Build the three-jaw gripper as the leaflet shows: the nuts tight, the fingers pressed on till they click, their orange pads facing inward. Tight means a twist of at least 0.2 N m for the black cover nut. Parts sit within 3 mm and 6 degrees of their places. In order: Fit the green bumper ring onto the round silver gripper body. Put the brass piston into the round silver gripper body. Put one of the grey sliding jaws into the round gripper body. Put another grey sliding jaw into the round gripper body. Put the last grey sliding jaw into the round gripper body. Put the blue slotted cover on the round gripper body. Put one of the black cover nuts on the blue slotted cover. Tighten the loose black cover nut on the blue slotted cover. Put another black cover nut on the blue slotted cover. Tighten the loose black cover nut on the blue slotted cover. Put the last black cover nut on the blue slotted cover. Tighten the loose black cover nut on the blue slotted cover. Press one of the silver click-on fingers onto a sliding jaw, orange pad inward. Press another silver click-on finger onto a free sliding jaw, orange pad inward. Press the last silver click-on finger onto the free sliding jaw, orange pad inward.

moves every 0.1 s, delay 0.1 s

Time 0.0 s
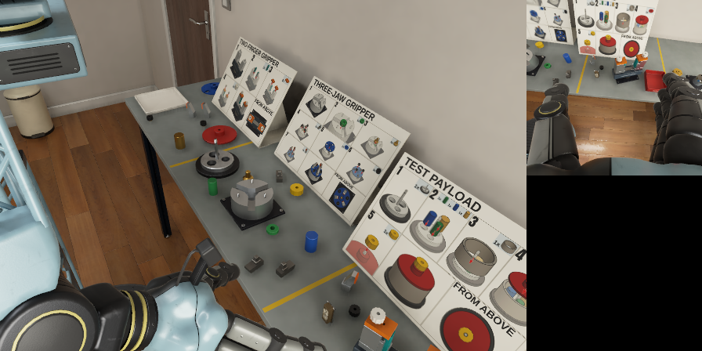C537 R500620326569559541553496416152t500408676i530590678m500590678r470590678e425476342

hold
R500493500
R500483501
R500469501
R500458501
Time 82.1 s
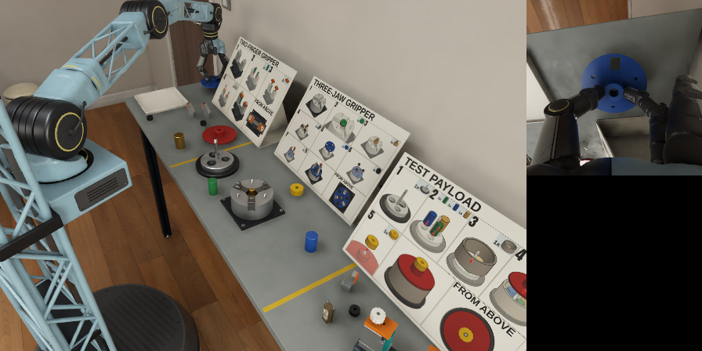C537 R445682672500600500594500535029t500472675i530608671m500524677r470595677e408591565

R491477498
R484462495501502500500
R480457490500504500500
R476455483500506500500e476446486
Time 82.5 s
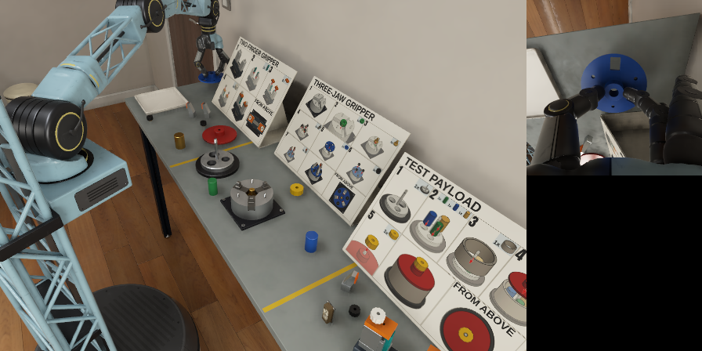C537 R442674671500600500594500534029t500472675i530608671m500524677r470595677e406583563

R474459477500509500500e472444483
R473464470500511500500e469443479
R475470463499513500500e471445475
R478476456499514500500
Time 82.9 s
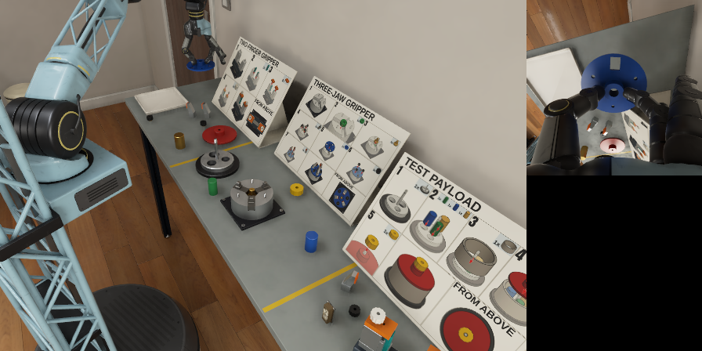C537 R432658663500600501598500522029t500472675i530608670m500524677r470595677e395559556

R480481452499514500500
R482486448499514501500e484453464
R486489447499514501500e487457463
R491492445499514500500e489461464
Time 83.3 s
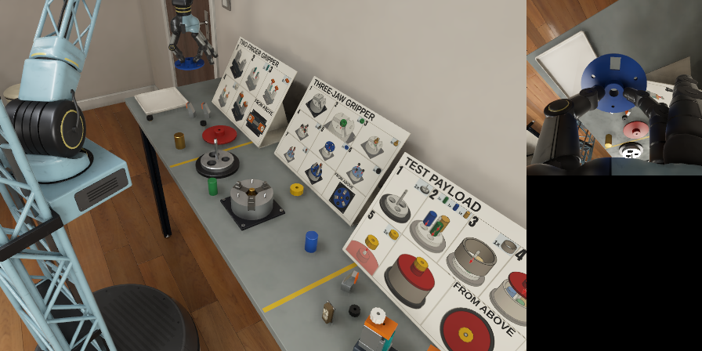C537 R423650643500600501600500502029t500472675i530608670m500524677r470595677e386537542

R495494444499513500500e490465465
R499497444499513500500
R503498444499512500500
R506499444499512500500
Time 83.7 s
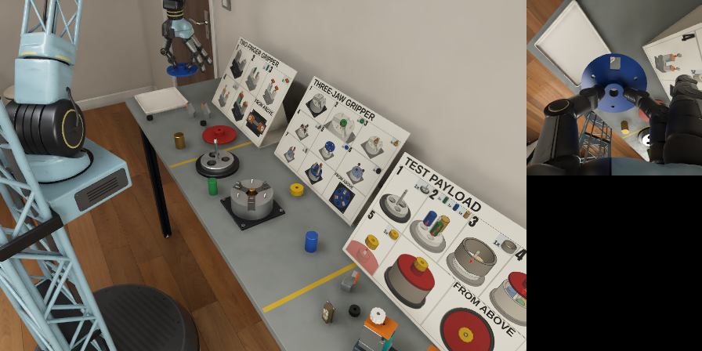C537 R421648621500600502598500482029t500472675i530608670m500524677r470595677e382522527

R507499444499511501500
R509500445499511501500
R511500445499511500500
R513501445499510500500
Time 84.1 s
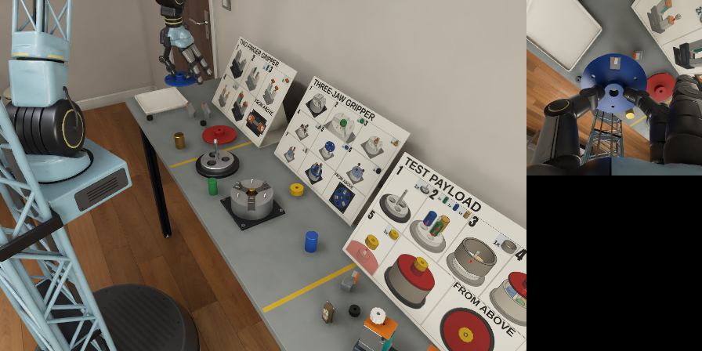C537 R424648597499600502594501466029t500472675i530608670m500524677r470595677e381512512

R515501446499510500500
R517502446499510500500
R518502447499509500500
R519502447499509500500
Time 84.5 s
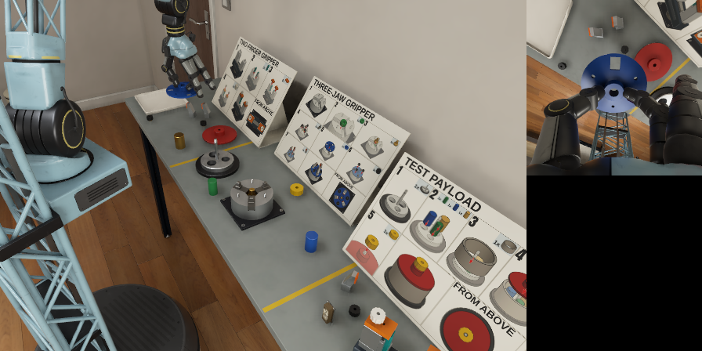C537 R430649575500600502588501452029t500472675i530608670m500524677r470595677e382505500

R520502448499509500500
R521502448499508500500
R521502448499508500500
R523503449499508500500
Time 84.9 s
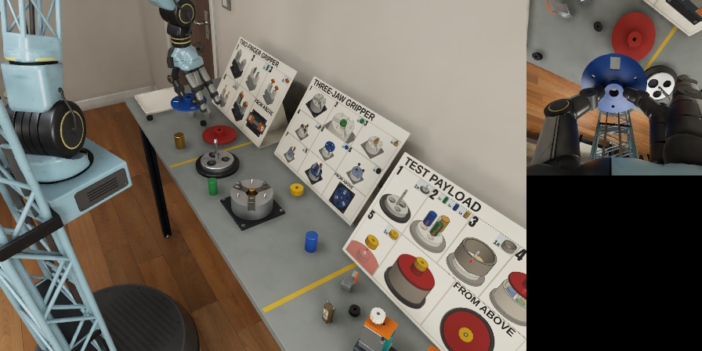C537 R438650553499600502581501442029t500472675i530608670m500524677r470595677e384501489

R524503449499508500500
R524504450499508500500
R525504450500508500500
R525504450499508500500
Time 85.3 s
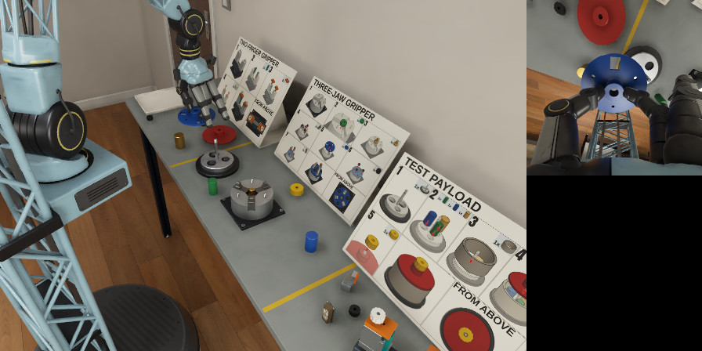C537 R448652532499600502574502433029t500472675i530608670m500524677r470595677e387499480

R526504450499507500500
R527505451499507500500
R528505452499507499500
R528506452499507499500
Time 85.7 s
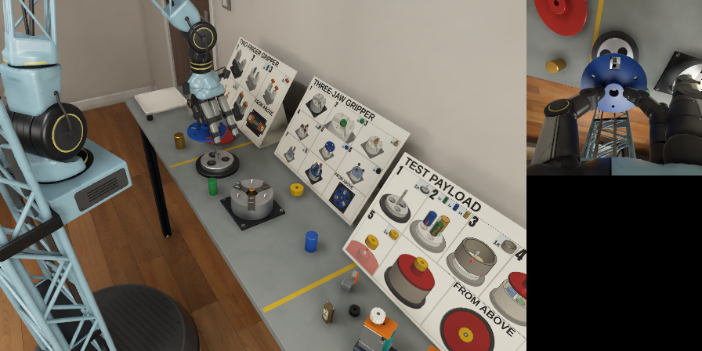C537 R459654512499600502566502425029t500472675i530608670m500524677r470595677e391498476

R528507453499507500500
R529508453499507500500
R530509454499507500500
R530510454500507500500
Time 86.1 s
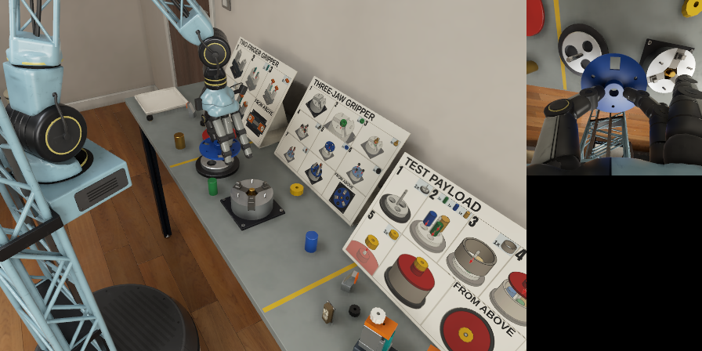C537 R471657492499600502559502419029t500472675i530608670m500524677r470595677e399499476

R531512454500507499500
R531515458499505499500
R529517462499504499500
R524517472
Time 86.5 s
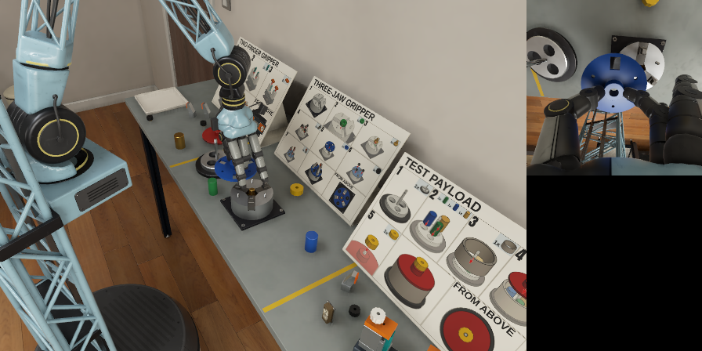C537 R482661476499600502551502414029t500472675i530608670m500524677r470595677e411503478

R518515481
R509509491
hold
hold
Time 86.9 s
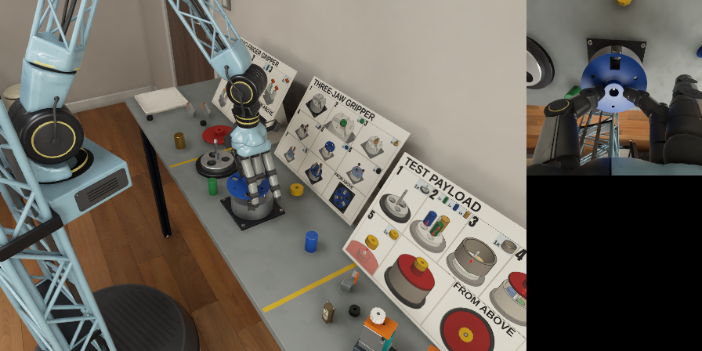C537 R492668465499600501549502413029t500472675i530608670m500524677r470595677e423508479

hold
R500499500
hold
hold
R503501502e503503506
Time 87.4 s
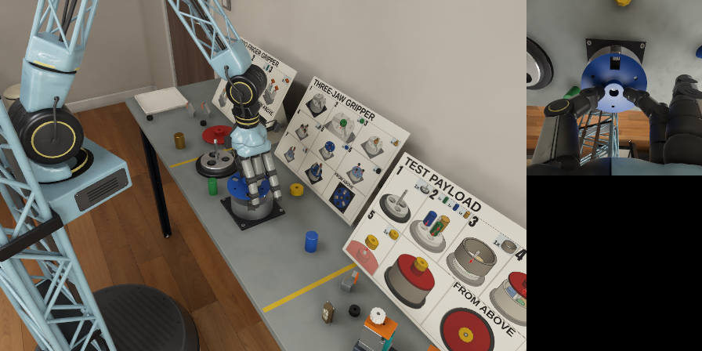C537 R492668465499600501549501413029t500472675i530608670m500524677r470595677e422508479

R505504503499501500500
R505506504
R503506502
R502506501500500499500
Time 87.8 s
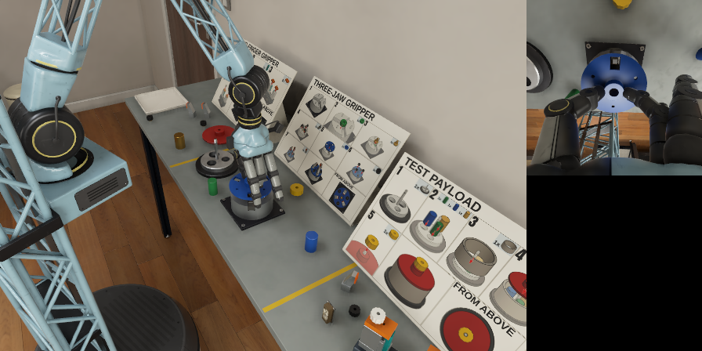C537 R493670466499600500549501413029t500472675i530608670m500524677r470595677e424509482

R501506500
R500506500
R499506500
R500504500
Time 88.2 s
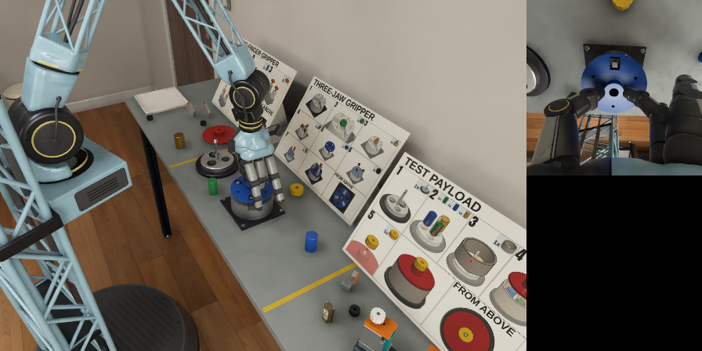C537 R494673466500600500549500413029t500472675i530608670m500524677r470595677e426511483

hold
hold
hold
R500501500
R500503500
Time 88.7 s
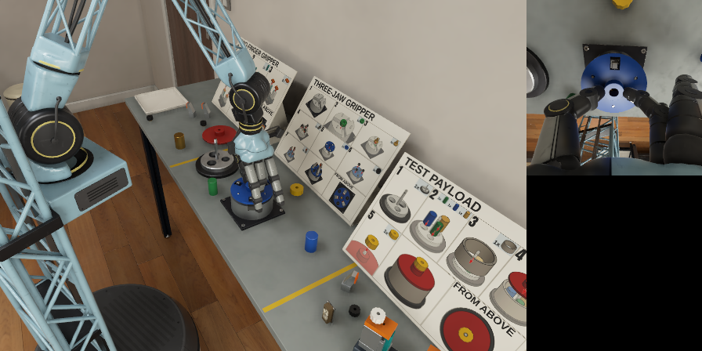C537 R494674466500600500549500413029t500472675i530608670m500524677r470595677e427511483

R500505500
R500505500t500514496m500479492
Rt500505499m500492498
Rt500500499m500501500
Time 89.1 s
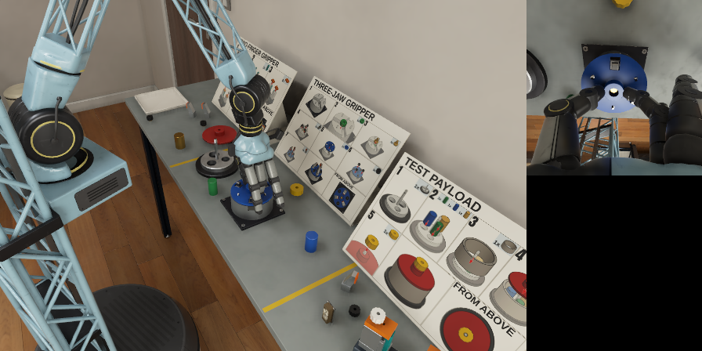C537 R494675466500600500549500413029t500472675i530608670m500524677r470595677e429512483

Rt500500499
R499502500t500500499m500501500
Rt500499500m500501501
Rt500498500m500504501
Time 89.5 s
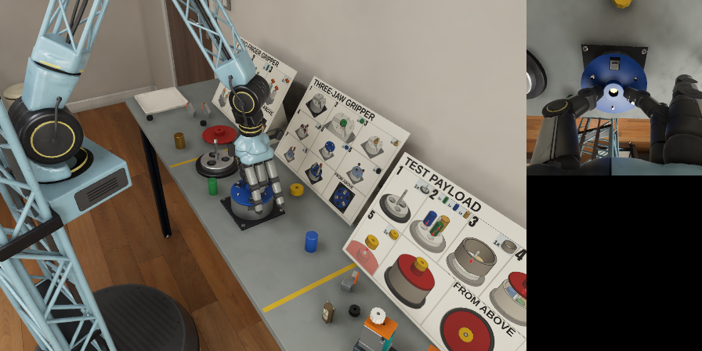C537 R494676466500600500549500413033t500470675i530608670m500526677r470595677e429512483

Rt500494500i500506496m500508500r500510495
Rt500492501i500507495m500509501r500517491
Rt500492501m500509501r500523486
Rt500494501i500506496m500507501r500518487
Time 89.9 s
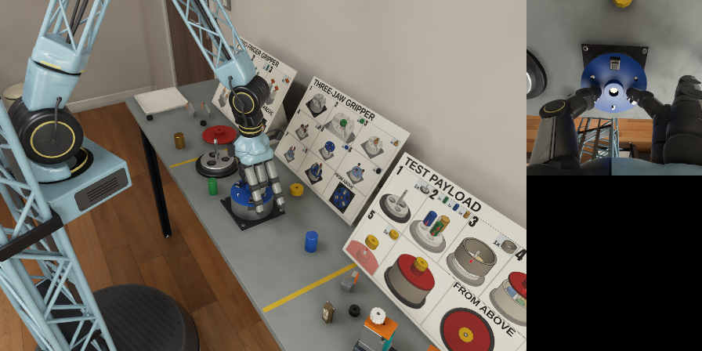C537 R494676466500600500549500413044t500464675i530612667m500532678r470607670e429512483

Rt500496501i500505496r500510492
Rt500499500i500510491m500502500r500507494
Rt500504499i500508493m500494499r500506494
Rt500512497i500499500m500482496r500502498
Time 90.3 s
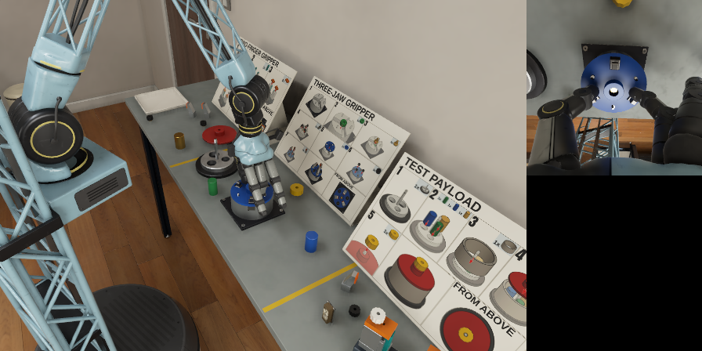C537 R494676466500600500549500413052t500461676i530620661m500536678r470620661e429512483

R500499500t500519495i500492506m500472492r500495504
R500490500t500499501i500503497m500504502r500503497
R498479503t500497502i500506495m500505503
R490473513500496500500t500503500i500504497m500494499r500502499
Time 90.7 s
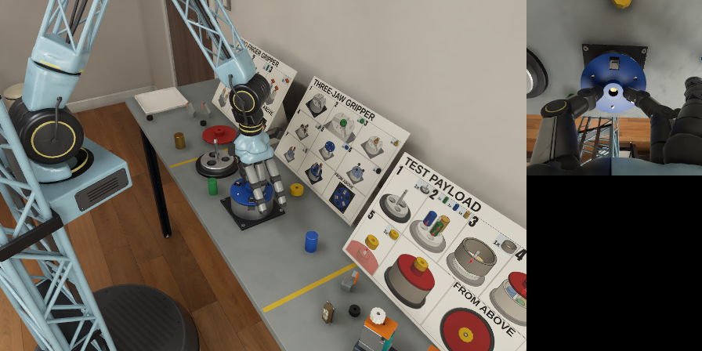C537 R494673466500600500549500413035t500468675i530620661m500527677r470621660e428512483

R481474524500492500500t500513497i500495504m500480494r500494505
R473480535500488500500t500516496i500492506m500477492
R469486541500486500500t500497502i500503497m500509503r500503497
R466491544500485501500t500492503i500506495
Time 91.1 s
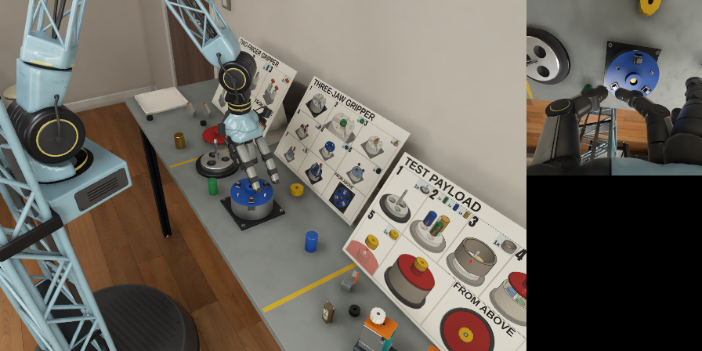C537 R485664477501600501559500419007t500479673i530617663m500509672r470618663e414505481

R466493544500486501500i500506496
R465494545500486501500i500503498m500507501
R465495545500486500500
R465496545500487500500
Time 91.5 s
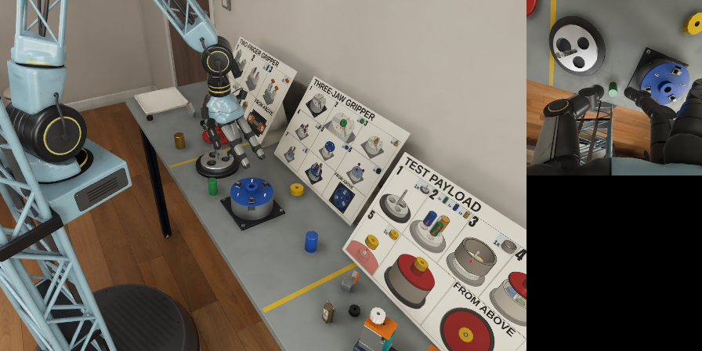C537 R471661495500600500574500433035t500470676i530625657m500528678r470624657e402501480

R465497544500488501500t500499500i500501499
R465498544501488501500
R464499544501487501500
R464499544501488501500
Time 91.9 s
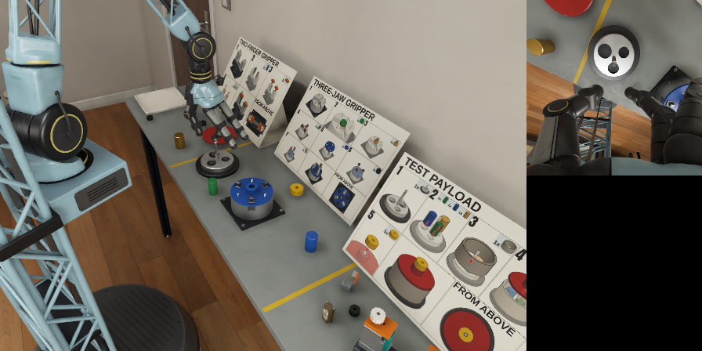C537 R456660514501600500585499448036t500469676i530623659m500529678r470624657e394500480

R464499544500488501500
R465500544500488500500
R465501544501489500500
R465502544501489501500
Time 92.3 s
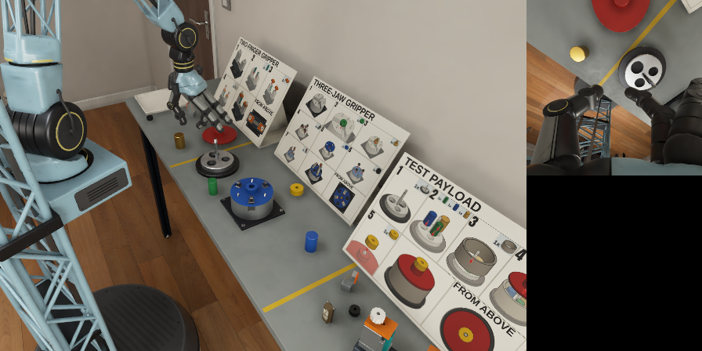C537 R441660532501600499593499463036t500469676i530623659m500529678r470624657e388500483

R465503544501489501500
R465504544501489501500
R464504544501489501500
R464505544501489501500
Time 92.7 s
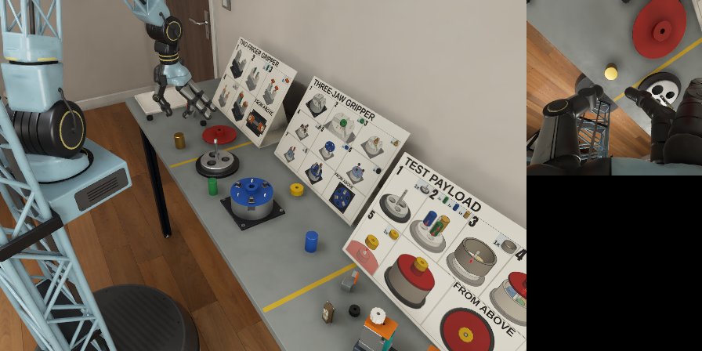C537 R426661550500600500598500478036t500469676i530623659m500529678r470624657e384501490

R464506544501489500500
R465508543500489500500
R465508543500489501500
R465510543501490501500
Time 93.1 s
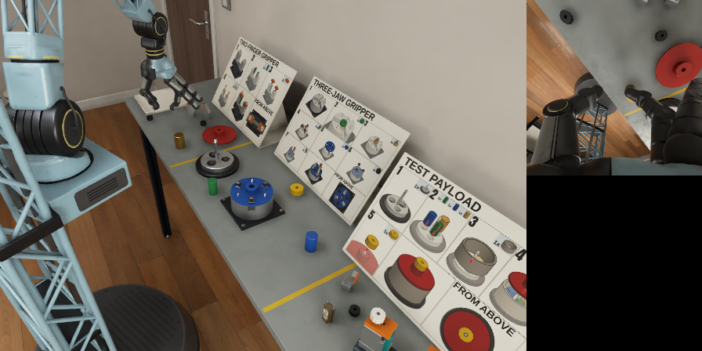C537 R411664568501600499600499494036t500469676i530623659m500529678r470624657e379505500

R466512542501490500500
R465516542501490500500
R467519541501490501500
R470525537501491501500
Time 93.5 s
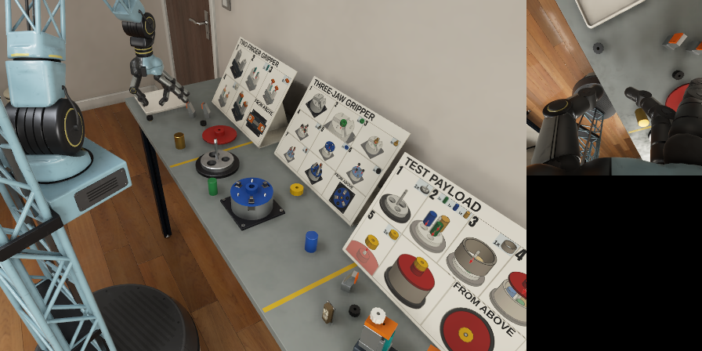C537 R398668583501600499600499507036t500469676i530623659m500529678r470624657e375511512

R476528531501493500500
R484527522501496500500
R492522512
R498512504
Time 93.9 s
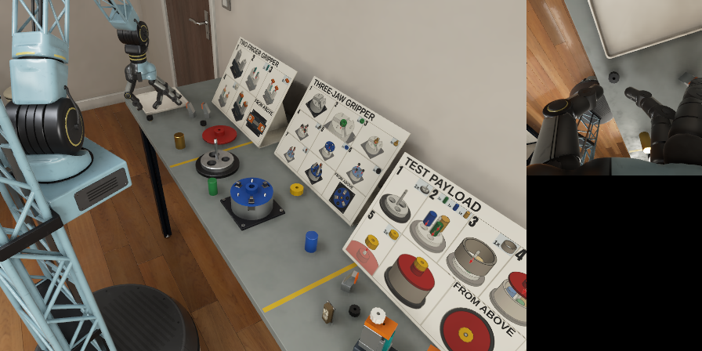C537 R387680597500600499598500518036t500469676i530623659m500529678r470624657e371521525

R500504501
hold
hold
hold
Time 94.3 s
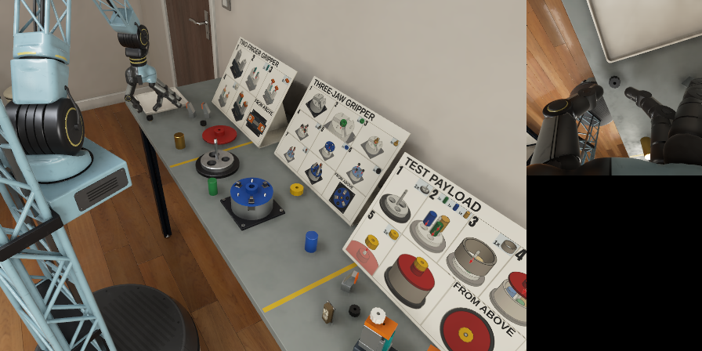C537 R387682598500600500598500517036t500469676i530623659m500529678r470624657e371522528

R501507500
R501515501
R501519501
R501517501
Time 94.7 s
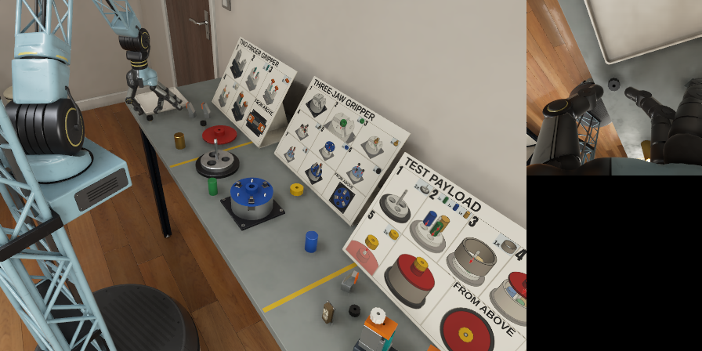C537 R387686598500600500598500517036t500469676i530623659m500529678r470624657e372524530

R501513500
R500510500
R500505500
hold
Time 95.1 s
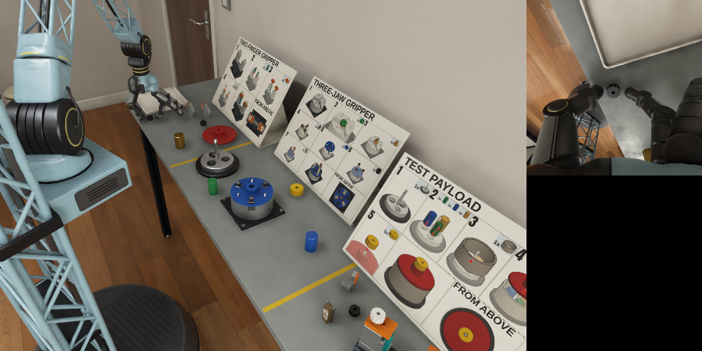C537 R388692598500600500599500517036t500469676i530623659m500529678r470624657e372527533

hold
Rt500502500i500502498m500499500
Rt500506500m500495500
hold
Rt500505500m500495500
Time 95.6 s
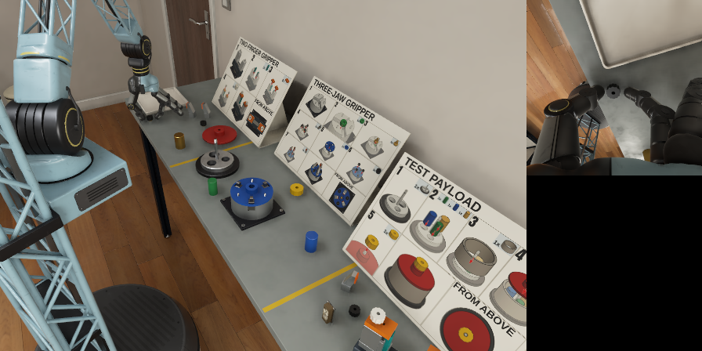C537 R388692598500600500599500517033t500471676i530623659m500527678r470624657e372528534

Rt500505500m500495500
Rt500505500m500495500
Rt500505500m500495500
Rt500501500m500499500
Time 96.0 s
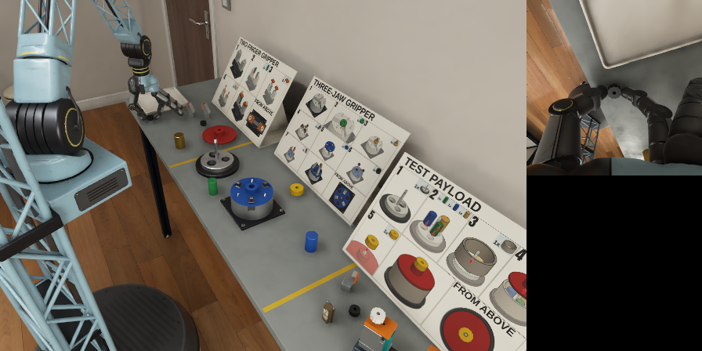C537 R388692598500600500599500517021t500477676i530622659m500521678r470624657e372528534

Rt500505498i500501499m500492497r500498502
Rt500510496i500497502m500484494r500494505
Rt500513494i500493505m500479491r500493506
Ri500492506m500480492r500492506
Rt500513495i500495504m500480492r500492506
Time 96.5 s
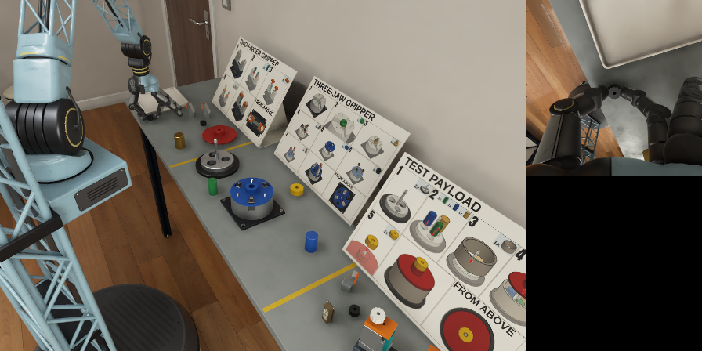C537 R388692598500600500599500517017t500479675i530615665m500520678r470620661e372528534

Ri500498501r500492506
Rr500492505
R500499499i500500499r500492505
R500491500i500502498r500492505
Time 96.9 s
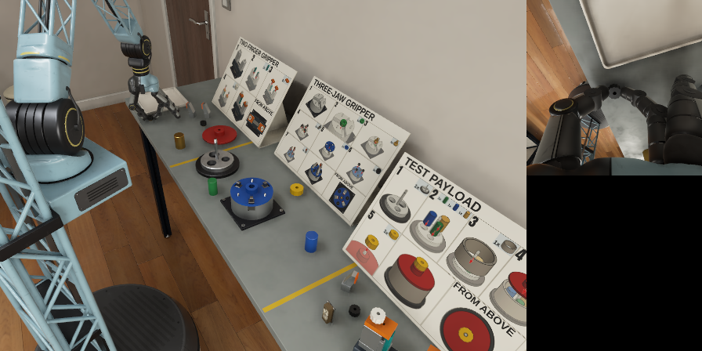C537 R388692598500600500599500517017t500479675i530606672m500520678r470610668e372528534

R500482500r500492505
R500478500r500492504
R500481499m500479492r500493503
R500489500
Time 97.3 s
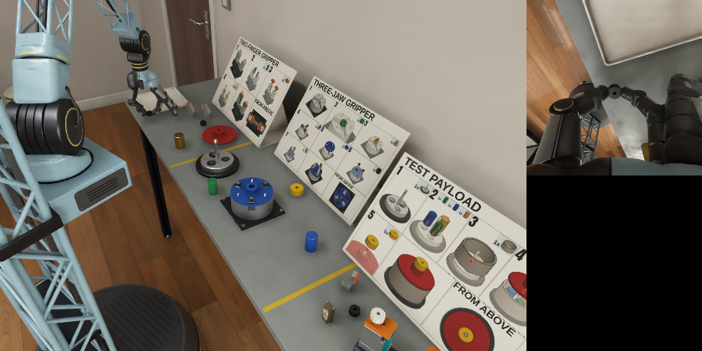C537 R388686598500600500599500517017t500479675i530602674m500520678r470600674e372524530

Rr500497502
hold
R500500500
hold
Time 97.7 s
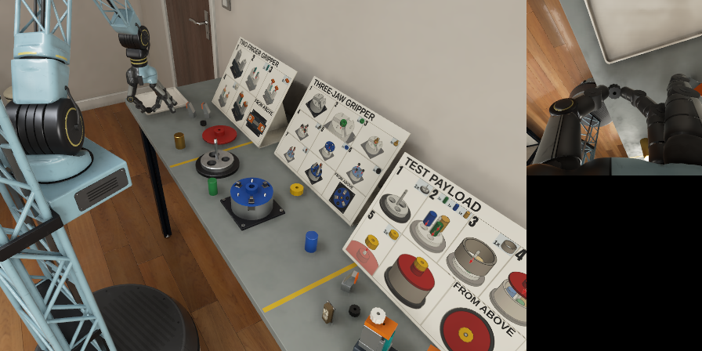C537 R388683598500600500599500517017t500479675i530602674m500520678r470596676e372523528

hold
R503489499
R508478497500502500500
R518468492500507500500
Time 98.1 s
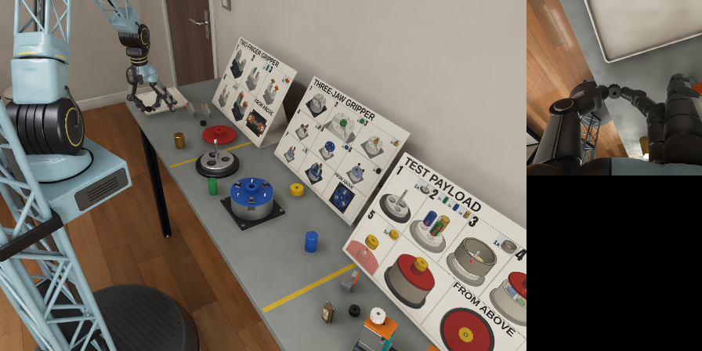C537 R388680598500600500599500517017t500479675i530602674m500520678r470595677e372522527

R528466486500512500500
R538469482500516500500
R543474477499518500500
R546481474499519500500
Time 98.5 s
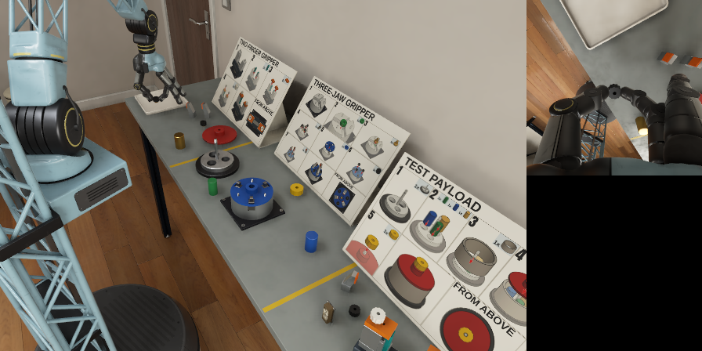C537 R401667592500600501600500499017t500479675i530602674m500520678r470595677e374515518

R545485471499518500500
R545488469499518500500
R544491467499518500500
R543494465500517499500
